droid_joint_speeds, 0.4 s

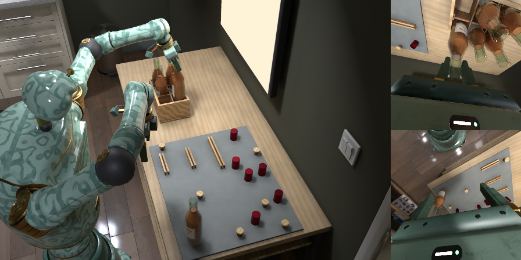R joints 135 5 -96 98 158 -101 119, 347 46 1180, 0 0 -100, 0 100 0, 110. L joints 92 90 -70 90 116 -103 47, 444 600 1098, 34 9 -94, -26 96 0, 28. Torso joints 334. Base. Camera 499 -907 2161, 1 72 -69, 100 -2 -1

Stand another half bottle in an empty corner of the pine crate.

[0.00, 0.00, 0.00, 0.00, 0.00, 0.00, 0.00, 0.00, -0.22, 0.07, -0.15, 0.09, -0.21, 0.49, -0.16, 1.00, 0.000, 0.000, 0.000, 0.000]
